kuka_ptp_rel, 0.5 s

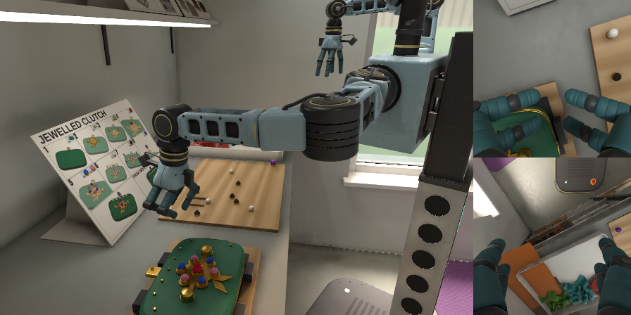R joints -1 140 24 115 -37 84 123, 365 -247 327, 0 0 -100, 0 100 0, 112, tips 19 -66 131, 19 66 131, -19 66 131, -19 -66 131. L joints 97 104 -102 96 -93 79 -86, 352 583 84, 10 3 -99, 20 -98 -1, 24, tips 19 20 109, 19 -20 109, -19 -20 109, -19 20 109. Torso joints 632. Base. Camera -167 1001 476, 58 -73 -36, -78 -62 0

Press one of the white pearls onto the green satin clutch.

L: PTP_REL {A1 -2.48, A2 -9.77, A3 -0.67, A4 -3.11, A5 -1.77, A6 -2.69, A7 26.75}
L: GRIP(23.5)
